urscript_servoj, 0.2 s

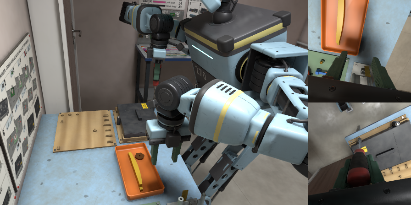R joints 126 28 -84 133 -75 92 -61, 304 -79 1042, 1 0 -100, 24 97 0, 29. L joints 110 70 -86 126 -90 91 -36, 394 317 958, 0 -1 -100, -100 2 0, 50. Torso joints 433. Base. Camera 599 758 1399, -30 -82 -48, -95 29 9
servoj([2.1929, 0.4889, -1.4649, 2.3166, -1.3033, 1.5997, -1.0599]) # right
rq_move(187) # right
servoj([1.9222, 1.2274, -1.5059, 2.1980, -1.5794, 1.5826, -0.6203]) # left
rq_move(140) # left
set_torso([0.433])
set_base([0.000, 0.000, 0.0000])

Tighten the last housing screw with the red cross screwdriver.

servoj([2.2380, 0.5001, -1.5104, 2.3199, -1.2902, 1.5480, -0.5529]) # right
rq_move(255) # right
servoj([1.9245, 1.2272, -1.5044, 2.1976, -1.5777, 1.5845, -0.6206]) # left
